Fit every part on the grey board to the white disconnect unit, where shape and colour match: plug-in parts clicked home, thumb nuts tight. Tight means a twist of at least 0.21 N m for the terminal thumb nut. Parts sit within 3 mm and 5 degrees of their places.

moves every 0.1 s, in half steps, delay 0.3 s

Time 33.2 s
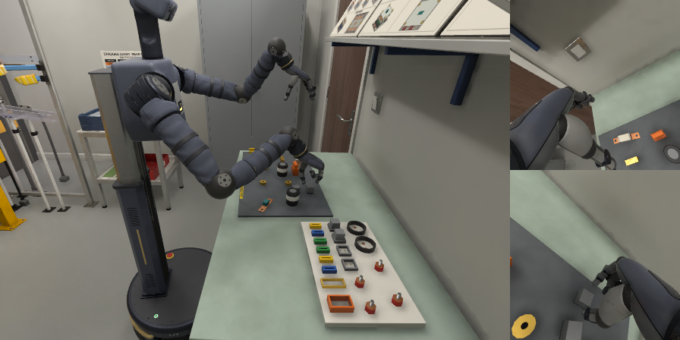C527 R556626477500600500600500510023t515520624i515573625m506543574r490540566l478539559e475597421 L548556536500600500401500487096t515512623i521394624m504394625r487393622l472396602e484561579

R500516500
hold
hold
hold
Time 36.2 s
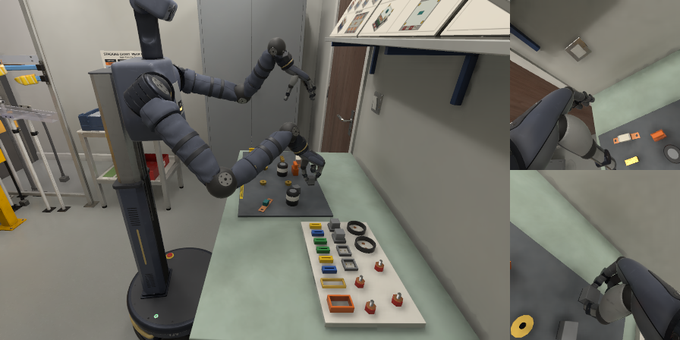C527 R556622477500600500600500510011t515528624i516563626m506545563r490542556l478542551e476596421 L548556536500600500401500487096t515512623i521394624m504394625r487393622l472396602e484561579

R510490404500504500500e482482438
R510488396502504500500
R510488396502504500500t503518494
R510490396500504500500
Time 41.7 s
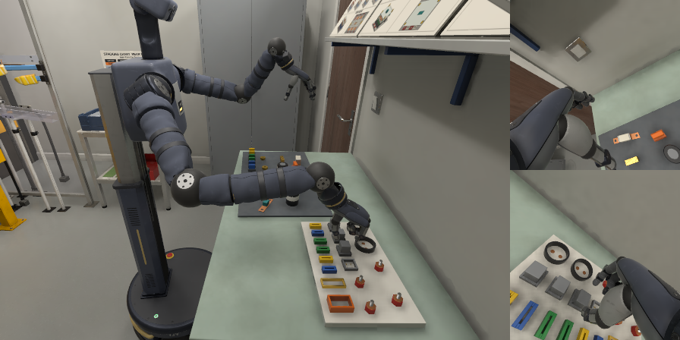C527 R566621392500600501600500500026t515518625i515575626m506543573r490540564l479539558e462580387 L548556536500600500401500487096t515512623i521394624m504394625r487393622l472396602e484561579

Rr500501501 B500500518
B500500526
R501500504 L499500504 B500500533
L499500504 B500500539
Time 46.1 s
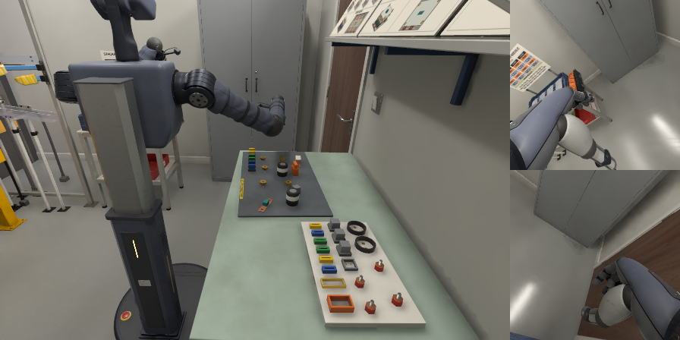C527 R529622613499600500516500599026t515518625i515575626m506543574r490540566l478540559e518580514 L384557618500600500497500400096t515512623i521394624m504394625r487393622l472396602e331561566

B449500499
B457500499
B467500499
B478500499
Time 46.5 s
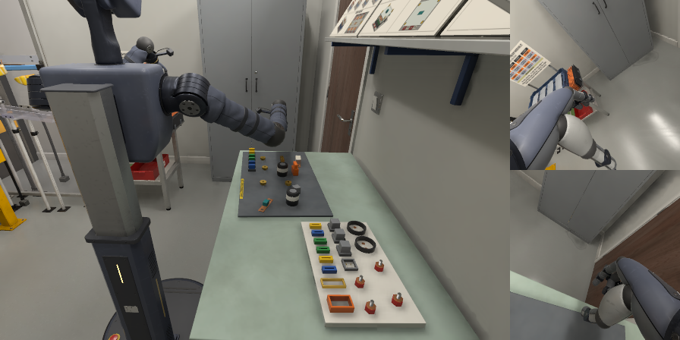C527 R529621586499600501517499599026t515518625i515575626m506543574r490540566l478540559e517580486 L384556591500600500496500400096t515512623i521394624m504394625r487393622l472396602e331561539

B490500500
hold
hold
hold
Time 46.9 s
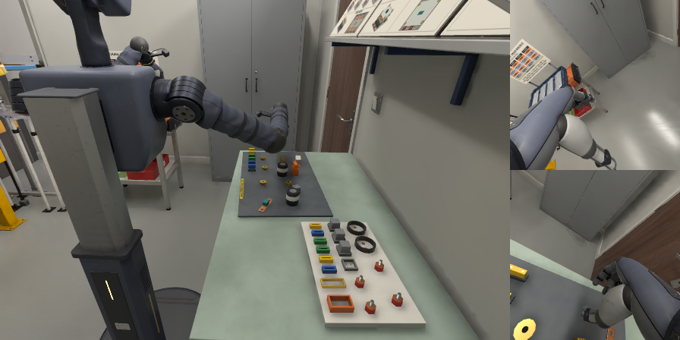C527 R529621572499600501517499599026t515518625i515575626m506543574r490540566l478540559e517580470 L384556578500600500496500400096t515512623i521394624m504394625r487393622l472396602e331561524

hold
hold
hold
hold
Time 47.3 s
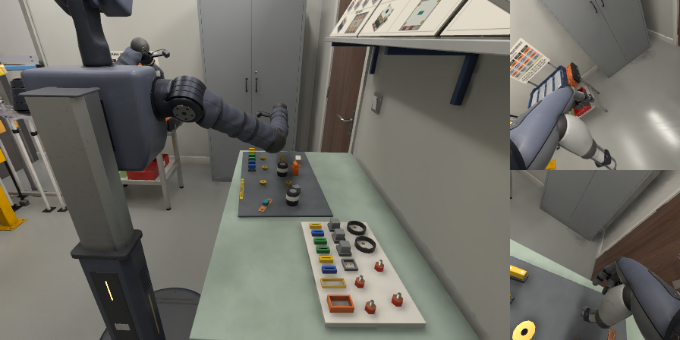C527 R529622573499600500517500599026t515518625i515575626m506543574r490540566l478540559e517580470 L383557580500600500496500400096t515512623i521394624m504394625r487393622l472396602e330561523

hold
hold
R492498500500508500500
R484498499500518500500
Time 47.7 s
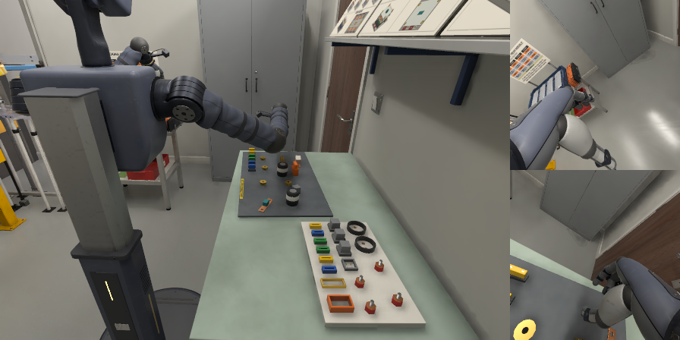C527 R529621573499600500517500599026t515518625i515575626m506543574r490540566l478540559e517580470 L383557579500600500496500400096t515512623i521394624m504394625r487393622l472396602e330561523

R476500501500528500500
R472500502500534500500
R470500502500536500500
R469498500500536498500
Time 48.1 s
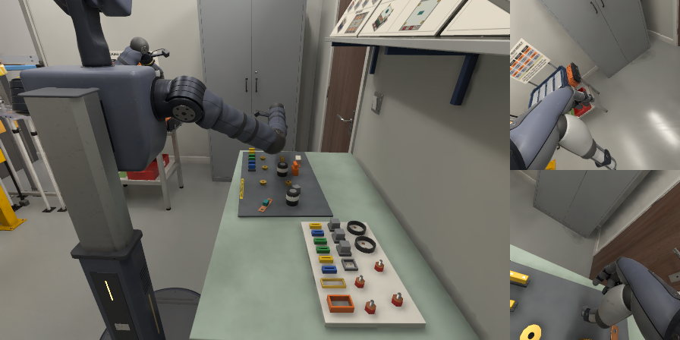C527 R527621573499600501526500597026t515518625i515575626m506543574r490540566l478540559e516581470 L383556579500600500496500400096t515512623i521394624m504394625r487393622l472396602e330561523

R469498500500536498500
R472498502500536500500
R470500502500536500500
R470500502500536500500
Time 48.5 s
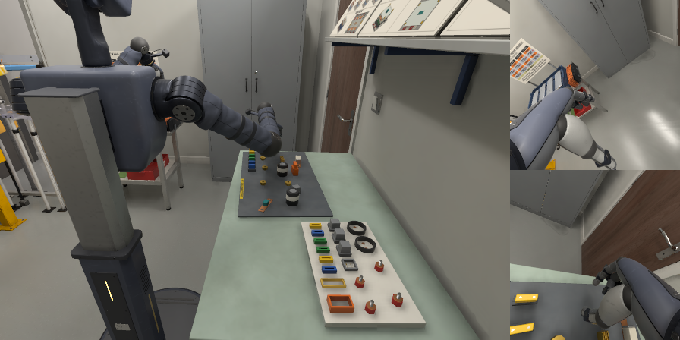C527 R520621573500600501551499586026t515518625i515575626m506543574r490540566l478540559e513585471 L383557579500600500496500400096t515512623i521394624m504394625r487393622l472396602e330561523

R470498502500536500500
R470498502498536500500
R470498502498534500500
R469500500500534498500
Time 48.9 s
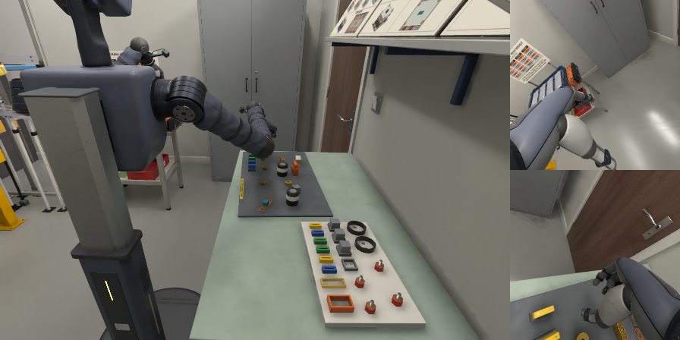C527 R514621574500600501573499568026t515518625i515575626m506543574r490540566l478540559e507589476 L383557579500600500496500400096t515512623i521394624m504394625r487393622l472396602e330561523

R469500500500536498500
R470500502498536500500
R470500502498536500500
R469500500500536500500
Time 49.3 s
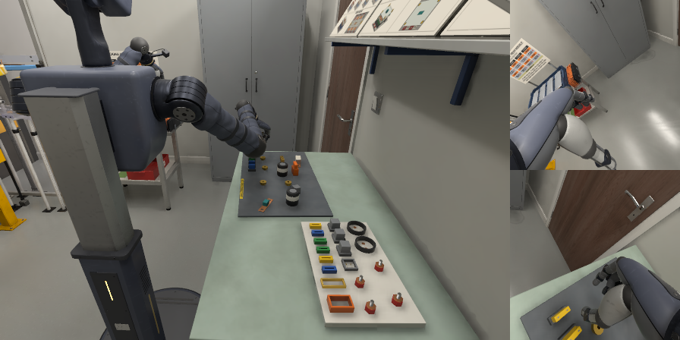C527 R507621574500600501589499546026t515518625i515575626m506543574r490540566l478540559e499591483 L383556579500600500496500400096t515512623i521394624m504394625r487393622l472396602e330561523

R469502500500536500500
R472508502500534500500
R478516502498526500500
R486520501498518500500
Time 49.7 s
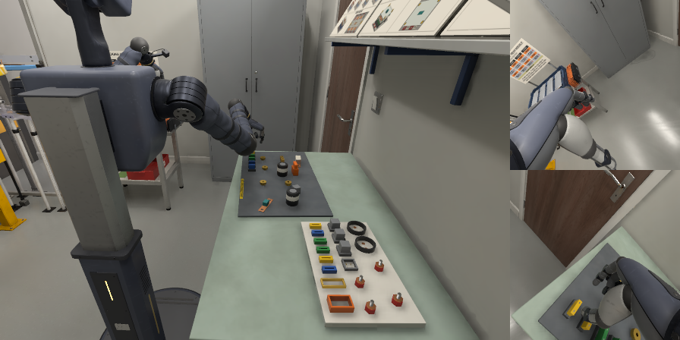C527 R500621574500600501598500520026t515518625i515575626m506543574r490540566l478540559e491592490 L383557579500600500496500400096t515512623i521394624m504394625r487393622l472396602e330561523

R492514500
Re504498501
R500500498500500500500
R502498500
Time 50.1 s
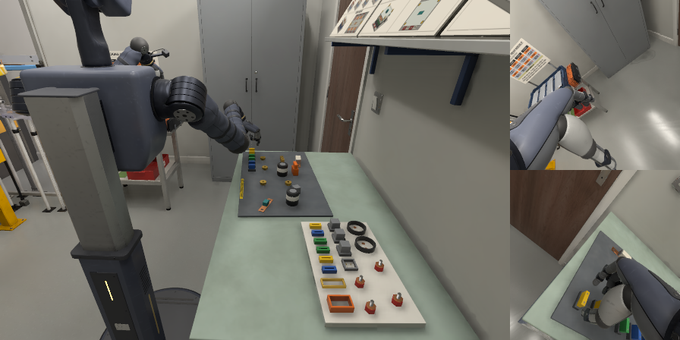C527 R496624574500600500600500502026t515518625i515575626m506543574r490540566l478540559e483592495 L383557579500600500496500400096t515512623i521394624m504394625r487393622l472396602e330561523

R500502500
R502512500
R502524500500502500500
R502528500
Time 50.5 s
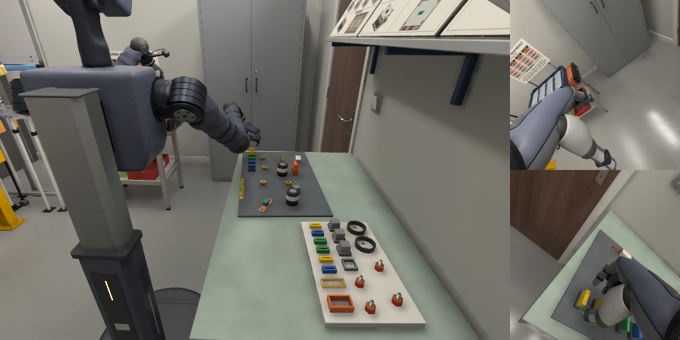C527 R496625574500600500600500502026t515518625i515575626m506543574r490540566l478540559e484592495 L383556579500600500496500400096t515512623i521394624m504394625r487393622l472396602e331561524

R502526500
R500514500
hold
hold
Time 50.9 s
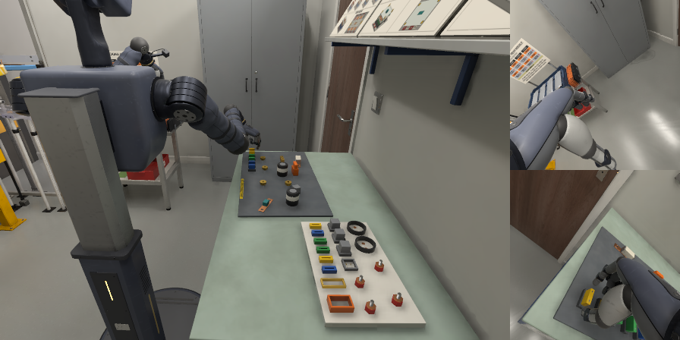C527 R496630574500600500600500501026t515518625i515575626m506543574r490540566l478540559e483593495 L383556579500600500496500400096t515512623i521394624m504394625r487393622l472396602e331561524

R498500498
R496500499500498500500
R496500501
hold
hold
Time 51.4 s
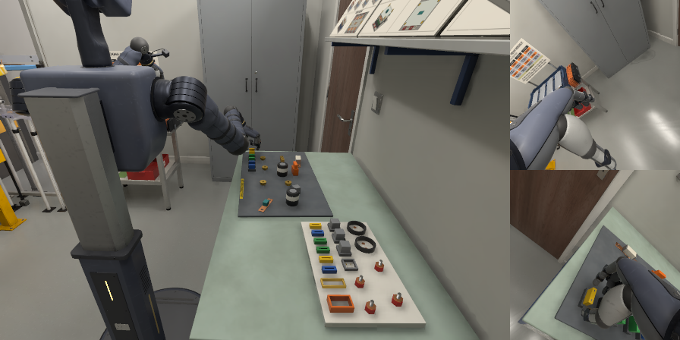C527 R496631574500600500600500501026t515518625i515575626m506543574r490540566l478540559e482593494 L383556579500600500496500400096t515512623i521394624m504394625r487393622l472396602e331561524

hold
Rt500505500i500494500
hold
Rt500505500i500494500
Rt500505500i500494500
Ri500494500
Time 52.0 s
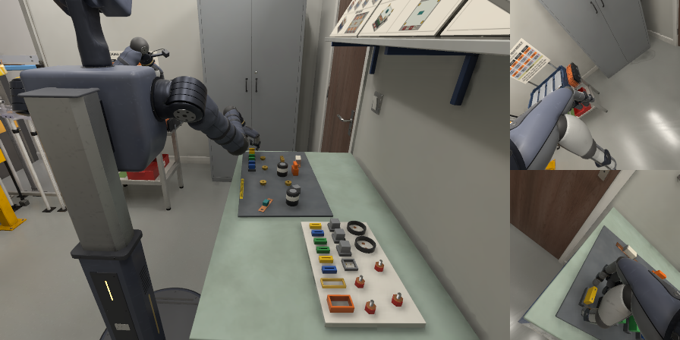C527 R496631574500600500600500502024t515519625i515574626m506543574r490540566l478540559e482593494 L383557579500600500496500400096t515512623i521394624m504394625r487393622l472396602e331561524

Rt500505500i500494500
Rt500503499i500495499
Rt500509498i501489497m500500498r500500498l501500499
Rt501515495i502483494m500500497r500500497l501500497
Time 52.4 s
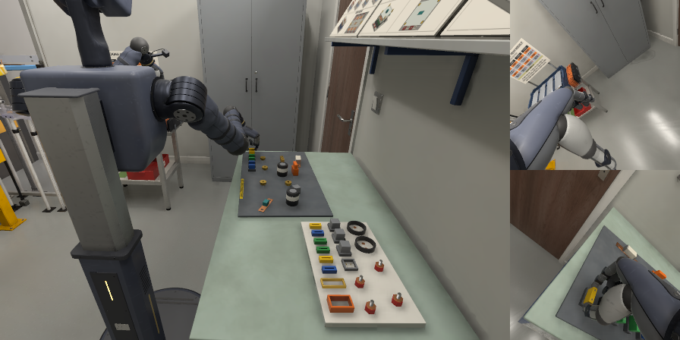C527 R496631574500600500600500502015t516525625i515567626m506543574r490540566l478540559e482593494 L383556579500600500496500400096t515512623i521394624m504394625r487393622l472396602e331561524

Rt501518495i503482494m500500497
Rt501519495i503481494m500500497r500500497
Ri503482494m500500497r500500497l500500498
Rm500500497l500500498
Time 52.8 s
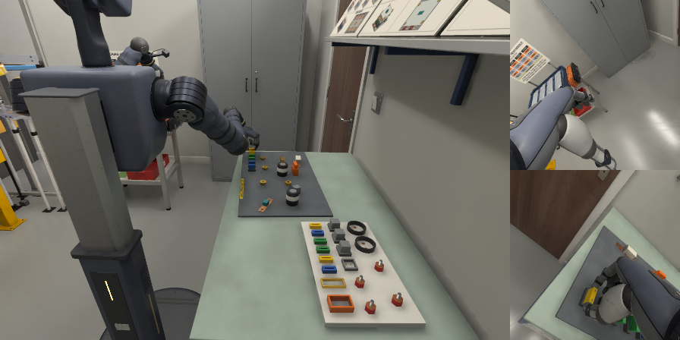C527 R496631574500600500600500502013t515526624i515565626m506543573r490540564l479540558e482593494 L383557579500600500496500400096t515512623i521394624m504394625r487393622l472396602e331561524

Rm500500497r500500497l500500498
Rm500500497l500501498
R500488500m500500497r500501497l500501498
R500468500
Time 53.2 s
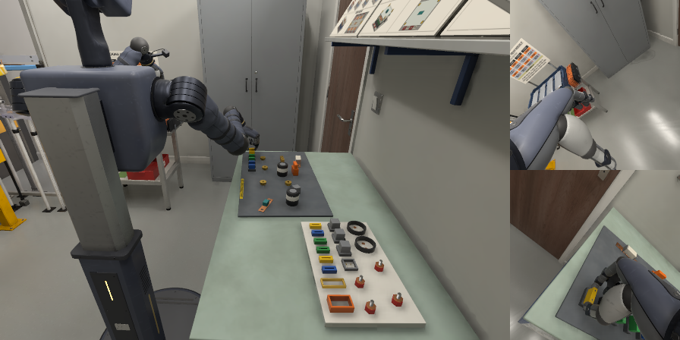C527 R496631574500600500600500502013t515526624i515565626m507543568r490540561l479540555e482593494 L383556579500600500496500400096t515512623i521394624m504394625r487393622l472396602e331561524

R500454500t501518495m500500497r500501498l500501498
R500454498
R500468498
R500486500m500502499r499501499
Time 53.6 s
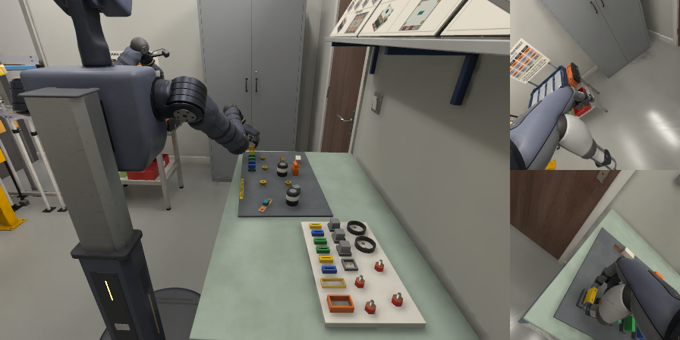C527 R496625574500600500600500502013t515526624i515565626m507544565r490541558l478541553e483592495 L383557579500600500496500400096t515512623i521394624m504394625r487393622l472396602e330561524

hold
hold
hold
B500500496
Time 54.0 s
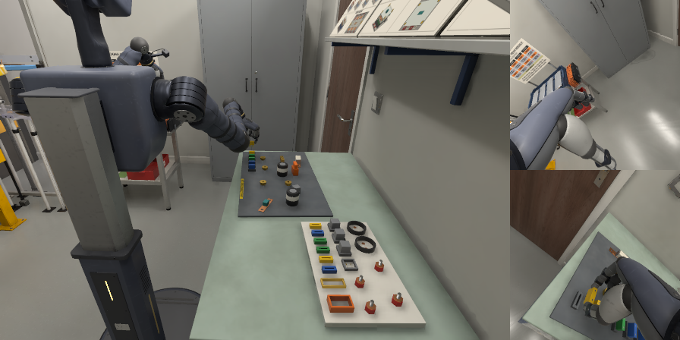C527 R496621574500600500600500502014t515526624i515565626m507545563r490542556l478542552e484591496 L383557579500600500496500400096t515512623i521394624m504394625r487393622l472396602e330561524

B500500484
B500500467
R505500497 L506500499 B500500451
R509500496 B500500441
L508498498 B500500435
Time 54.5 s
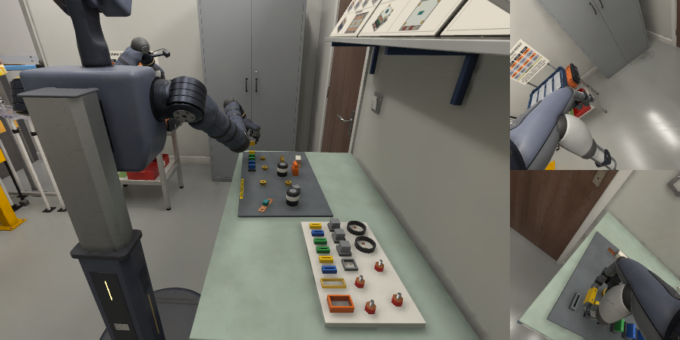C527 R498621572500600500600500500014t515526624i515565626m507545563r490542556l478542552e485591494 L386557579500600500494500400096t515512623i521394624m504394625r487393622l472396602e332561525

R502500498 B500500435
B500500439
B500500449
B500500462
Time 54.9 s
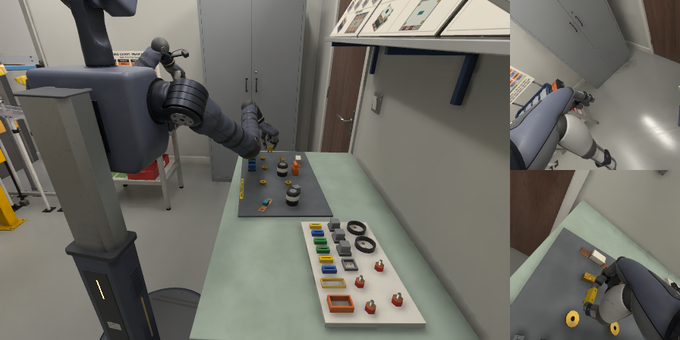C527 R523621552500600500599500483014t515526624i515565626m507545563r490542556l478542552e496591478 L413557578500600500477500403096t515512623i521394624m504394625r487393622l472396602e351561534

R496500503 L496500501 B500500479
L494500501
R495498505 L493500504
hold
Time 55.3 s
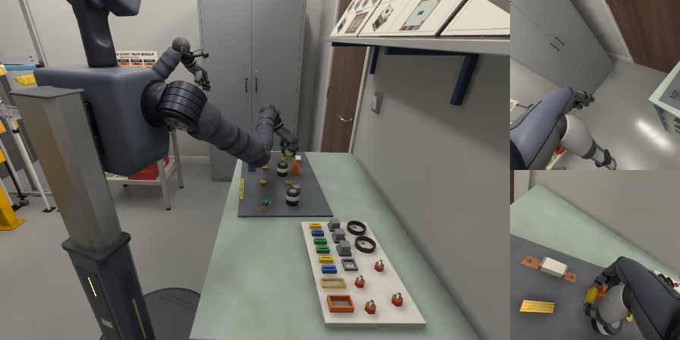C527 R541621530500600500595500468014t515526624i515565626m507545563r490542556l478542552e503591461 L438556573499600500462500407096t515512623i521394624m504394625r487393622l472396602e369561540

R498498500
L502500498
hold
hold
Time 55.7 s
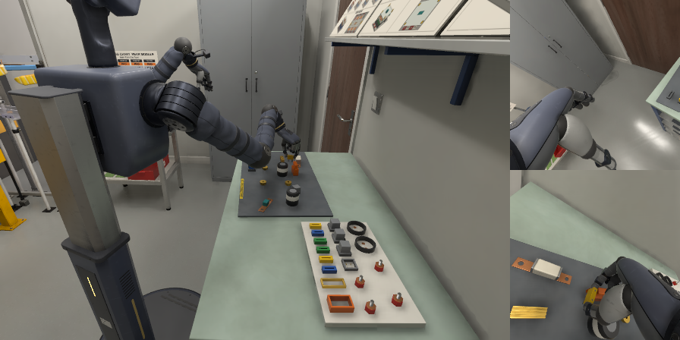C527 R542621529500600500594500467014t515526624i515565626m507545563r490542556l478542552e503591460 L438556573500600500461500408096t515512623i521394624m504394625r487393622l472396602e370561540

hold
R506478489500498500500
R517460472
R534466444500494500500
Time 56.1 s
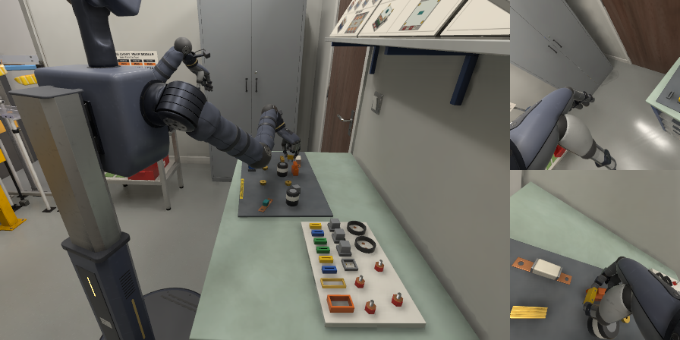C527 R542621529500600500594500467014t515526624i515565626m507545563r490542556l478542552e503591460 L438556573500600500461500408096t515512623i521394624m504394625r487393622l472396602e369561540

R547482419500490500500
R555496408500490500500
R553506408500490500500
R543512406498490500500
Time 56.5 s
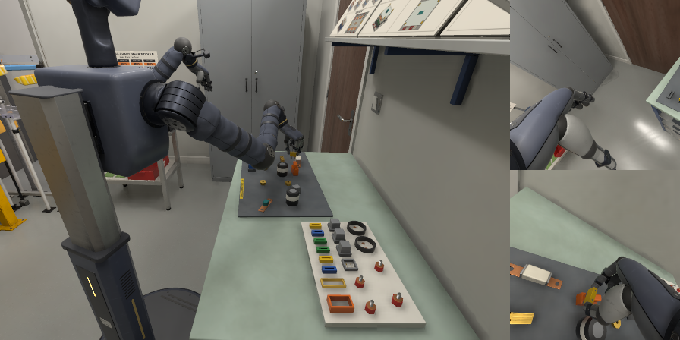C527 R546615523500600500595500469014t515526624i515565626m507545563r490542556l478542552e507591455 L438557574500600500461500408096t515512623i521394624m504394625r487393622l472396602e369561540

R533512400498490500500e523500389
R520512396500490500500e518496382
R512512394500490502500
R503512393498492502500
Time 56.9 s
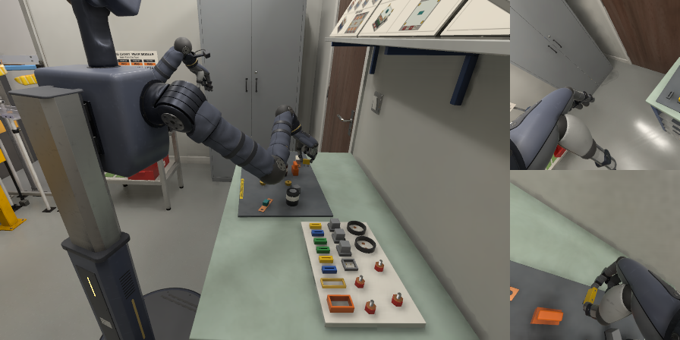C527 R557616502500600500597500477014t515526624i515565626m507545563r490542556l478542552e514593434 L438556573500600500461500408096t515512623i521394624m504394625r487393622l472396602e369561540

R497510394498492500500
R492510396500492500500
R487510394500492500500
R485510395498492500500
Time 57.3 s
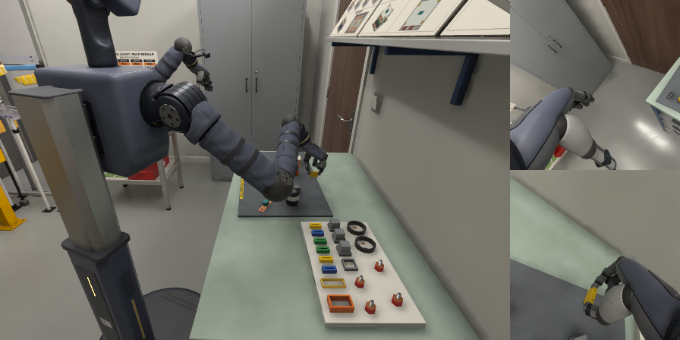C527 R560618479500600500599500484014t515526624i515565626m507545563r490542556l478542552e516592408 L438556573500600500461500408096t515512623i521394624m504394625r487393622l472396602e369561540

R483510395498492500500
R479510396498492500500
R479510394498492500500e417492410
R477510394500494500500e412486417
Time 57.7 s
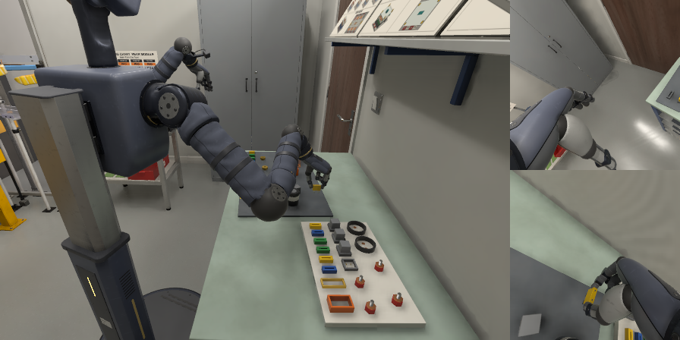C527 R558620456500600500600500491014t515526624i515565626m507545563r490542556l478542552e508589383 L438556573500600500461500408096t515512623i521394624m504394625r487393622l472396602e369561540

R478510400500494500500e410484428
R482506418498494500500e424484446
R486504442e444488462
R492504471e471492479
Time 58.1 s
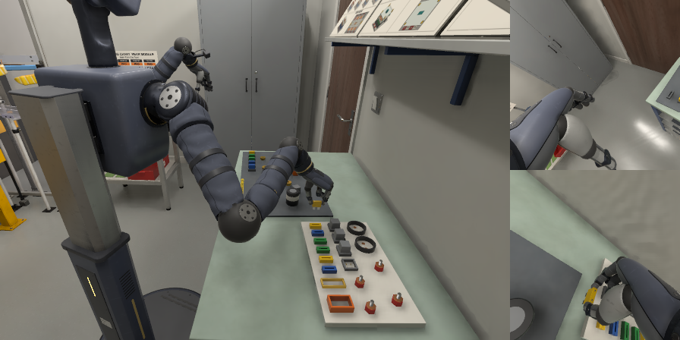C527 R552623430500600500600500497014t515526624i515565626m507545563r490542556l478542552e485587360 L438556573500600500461500408096t515512623i521394624m504394625r487393622l472396602e369561540

R498502492500500500500e491498494
hold
hold
R500502500
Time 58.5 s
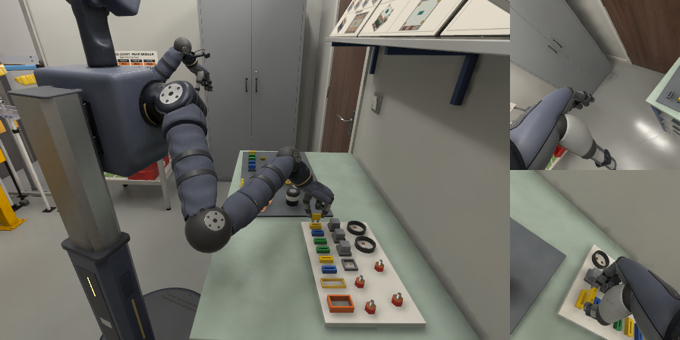C527 R550623419500600500600500499014t515526624i515565626m507545563r490542556l478542552e477585355 L438556573500600500461500408096t515512623i521394624m504394625r487393622l472396602e369561540

R502504500t503518495r500501499l500500499
R502510502
R500516502
R500512500
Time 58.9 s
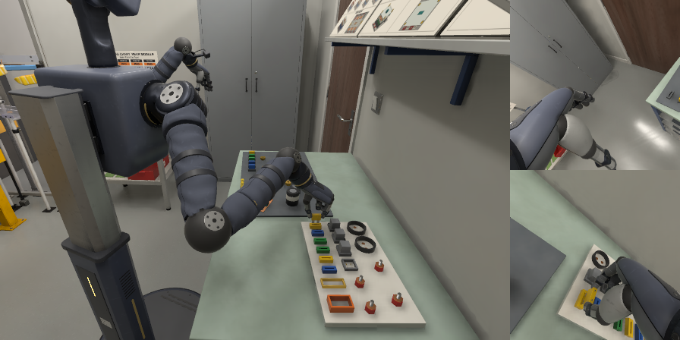C527 R550624419500600500600500499014t515526624i515565626m507545563r490542556l478542552e477585355 L438556573500600500461500408096t515512623i521394624m504394625r487393622l472396602e369561540

hold
hold
hold
R500496498
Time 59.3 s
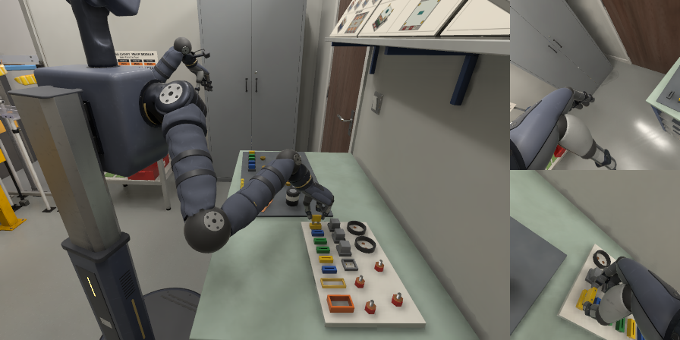C527 R550625420500600500600500499014t516526624i515565625m507545563r490543556l478542551e477586355 L438556573500600500461500408096t515512623i521394624m504394625r487393622l472396602e369561540

R500488498
R500488500
Rt500518495
hold
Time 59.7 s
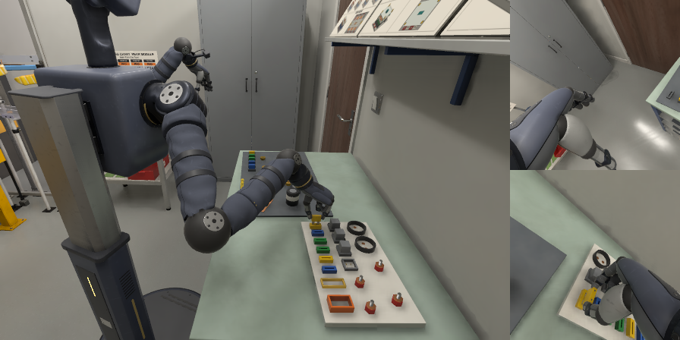C527 R550625419500600500600500499014t516526624i515565625m507545563r490543556l478542551e477586355 L438557573500600500461500408096t515512623i521394624m504394625r487393622l472396602e369561540

hold
R500500500500496500500
R500504500502494500500e488510502
R500510498502496500500e484520509
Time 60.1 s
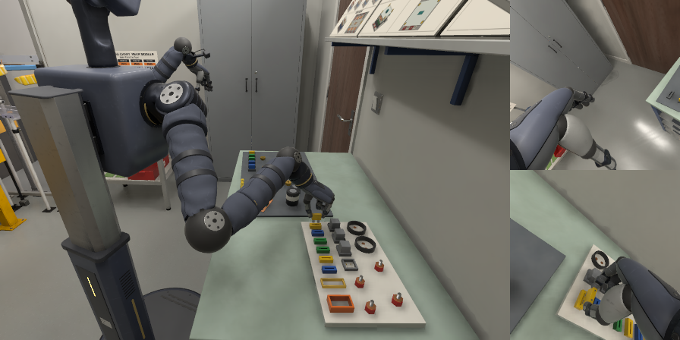C527 R550623419500600500600500499014t516526624i515565625m507545563r490543556l478542551e478585355 L438556573500600500461500408096t515512623i521394624m504394625r487393622l472396602e369561540

R498514500500498500500e484522511
R498510500e491512508
hold
hold
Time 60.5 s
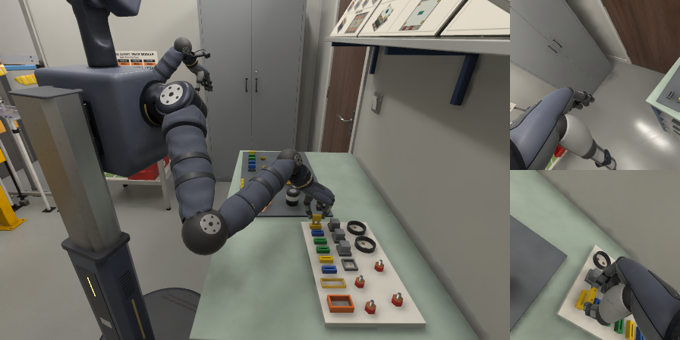C527 R550625419500600500600500502014t515526624i515565625m507545563r490543556l478542551e476587356 L438556573500600500461500408096t515512623i521394624m504394625r487393622l472396602e369561540

hold
R500510500t502527491i504474490r500500501l501500501
R500520500t503535486i506467485
R500524500i507466484
R500526498t504535485r500501499
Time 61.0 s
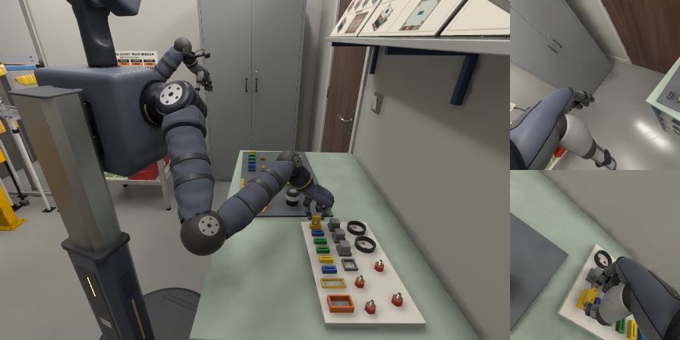C527 R550626419500600500600500503014t515526624i515565625m507545563r490543556l478542551e475589357 L438556573500600500461500408096t515512623i521394624m504394625r487393622l472396602e369561540

R500524498t504535486l500500499
R500514498
R500506498
R500498498
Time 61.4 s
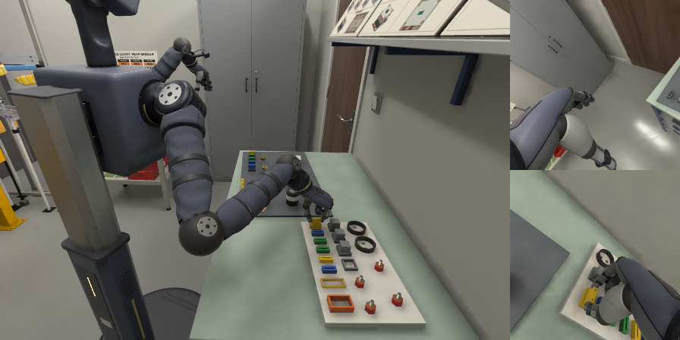C527 R550629420500600500600500503012t514527624i515565625m507545563r490543556l478542552e474590357 L438556573500600500461500408096t515512623i521394624m504394625r487393622l472396602e369561540

R500494498
R500494500
R500494500
hold
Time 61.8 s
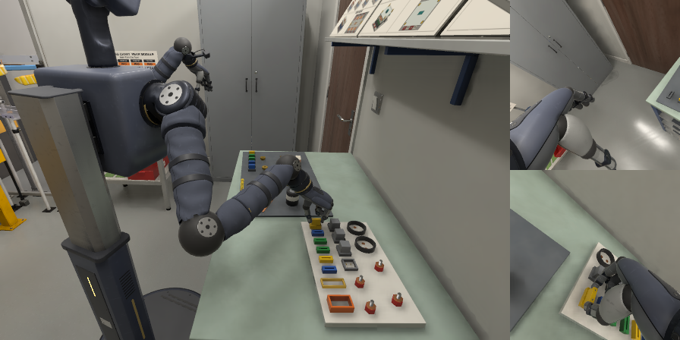C527 R550628420500600500600500503013t514527624i515565625m507545563r490543556l478542551e473590357 L438557573500600500461500408096t515512623i521394624m504394625r487393622l472396602e369561540

R500494500
hold
Rt504527491i505474490
R500496500t501510498i501491498
R498498500t500499500i499501500
